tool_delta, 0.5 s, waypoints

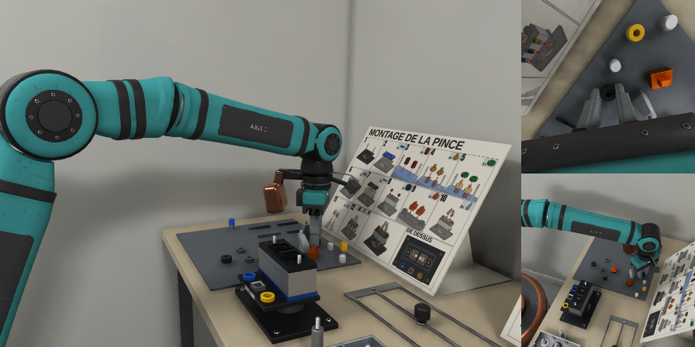R 126 339 936, 0 100 1, -27 0 -96, 22. Camera 364, 0 19 98, 100 1 0

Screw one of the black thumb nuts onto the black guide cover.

R497521441500501497479
